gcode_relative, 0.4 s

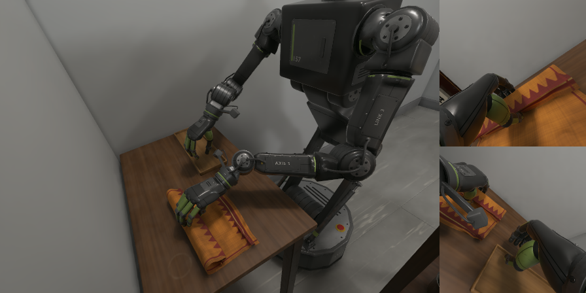R 501 -81 86, 14 1 -99, 99 10 14, 28, tips 15 25 124, 21 68 125, 4 68 125, -13 69 121, -27 71 109. L 632 108 39, 54 4 -84, -84 -5 -55, 45, tips 16 -14 125, 21 -74 126, 4 -74 126, -12 -73 121, -27 -69 109. Base. Camera 652 504 549, -29 -75 -60, -88 45 -14

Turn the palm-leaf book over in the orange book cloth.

T2 G91 G1 X-4.6 Y-0.7 Z0.4 A-0.1 B-5.9 C-0.2 S29.7
T2 M100 (thumb) -0.1 1.3 -0.3
